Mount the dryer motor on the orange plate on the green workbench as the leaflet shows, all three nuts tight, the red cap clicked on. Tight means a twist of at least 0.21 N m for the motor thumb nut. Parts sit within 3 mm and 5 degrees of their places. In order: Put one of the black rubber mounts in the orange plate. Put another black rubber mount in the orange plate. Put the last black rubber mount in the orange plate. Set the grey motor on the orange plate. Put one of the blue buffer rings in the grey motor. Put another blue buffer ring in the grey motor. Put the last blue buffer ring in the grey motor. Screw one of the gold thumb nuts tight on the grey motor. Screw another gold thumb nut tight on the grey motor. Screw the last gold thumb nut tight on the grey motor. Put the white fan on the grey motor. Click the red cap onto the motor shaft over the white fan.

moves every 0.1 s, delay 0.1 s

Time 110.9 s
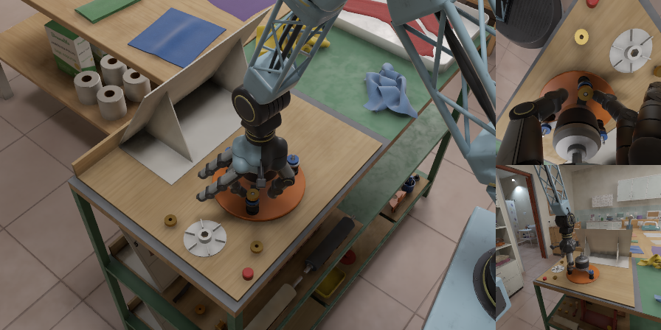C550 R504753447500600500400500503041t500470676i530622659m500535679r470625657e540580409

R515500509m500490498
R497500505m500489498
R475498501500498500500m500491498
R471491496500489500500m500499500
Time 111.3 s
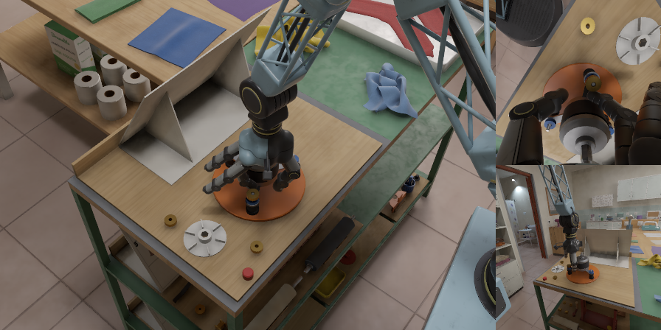C550 R506752450500600500400500504032t500470676i530622659m500525677r470625657e542580412

R481484491501479500500m500503501
R487486479501475500500m500505501
R486496468500476500500
R488506476500484500500
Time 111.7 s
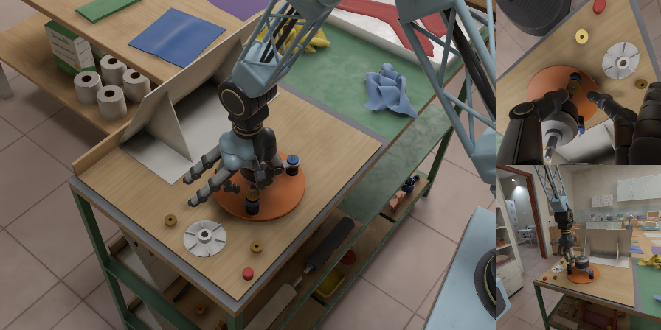C550 R497748443500600500403500474034t500470676i530622659m500527678r470625657e542578409

R495510492500497500500
R497510503499514500500
R492511507499528501500
R489511509500535501500
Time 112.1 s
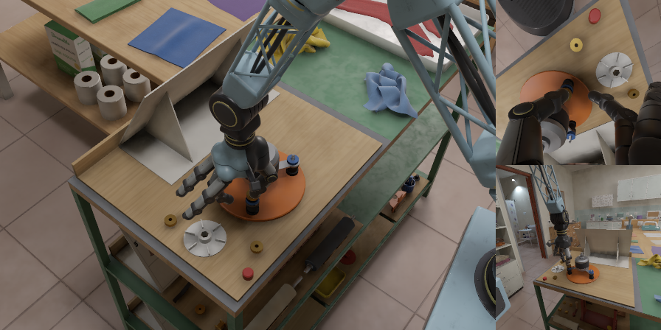C550 R494749440501600500402501479035t500470675i530623659m500528678r470625657e539579406

R490511511500536502500e482511495
R491511513500536502500t500502501
R493510513500532503500t500504501
R498506505501514504500t500506501
